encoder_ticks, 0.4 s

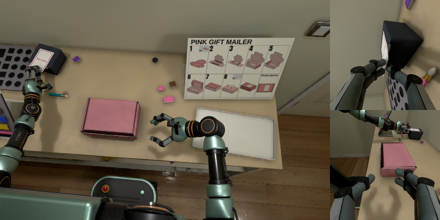R joints -11 35 102 91 -81 0, 377 -201 151, 4 84 -54, 100 -1 6, 44, tips 0 -31 145, 12 30 146, -12 30 147. L joints 4 10 66 -115 -15 129, 632 381 81, 94 28 -18, -17 -6 -98, 0, tips 0 9 145, 12 -6 146, -12 -7 147. Torso joints 799. Base. Camera 152 -262 1004, 34 3 -94, 9 -100 0
1927,2443,3213,3088,1121,2053,44,0,-31,145,12,30,146,-12,30,147,2096,2157,2801,737,1878,3513,0,0,9,145,12,-6,146,-12,-7,147,799,0,0,2048

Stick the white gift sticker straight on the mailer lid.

1926,2444,3214,3087,1122,2054,44,0,-30,145,12,30,146,-12,30,147,2063,2172,2914,1148,1898,3107,0,0,4,144,12,-3,145,-12,-3,145,799,0,0,2048
